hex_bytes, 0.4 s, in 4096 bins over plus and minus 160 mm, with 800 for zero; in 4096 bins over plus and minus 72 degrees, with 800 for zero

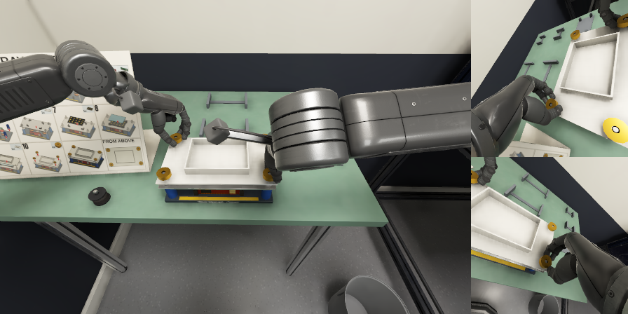R 76 321 260, 0 100 1, 18 -1 98, 15, tips 3 35 121, 25 66 125, 6 63 124, -10 40 62, -21 40 55. L -153 321 379, 0 100 0, -72 0 -70, 17, tips 29 -32 123, 25 -65 125, 4 -63 125, -10 -42 57, -22 -41 52. Base. Head 1 35. Camera 421, 0 72 69, 100 0 0

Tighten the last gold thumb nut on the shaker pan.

77F80F55C8008008009888197BD8017ED82B7FE80882F8008027FF8167F48038187A586055E800800800AB57C289480380077A7FC80B7767FE7F67FA8258087FE818800807802800800
